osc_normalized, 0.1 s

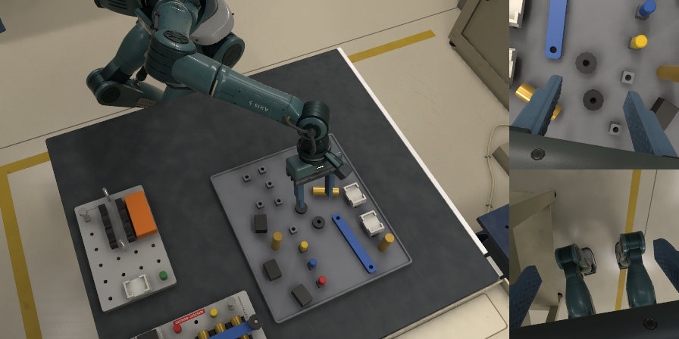R 416 -29 228, 0 0 -100, 0 -100 0, 110. L 79 780 107, 9 32 -94, 96 -27 0, 61. Base. Camera 516 1039 1034, -35 -37 -86, -77 63 4

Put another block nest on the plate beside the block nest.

[0.000, 0.000, 0.000, 0.000, 0.000, 0.000, -1.00, -0.112, 0.026, -0.001, 0.003, 0.003, 0.000, -0.10, 0.000, 0.000, 0.000]
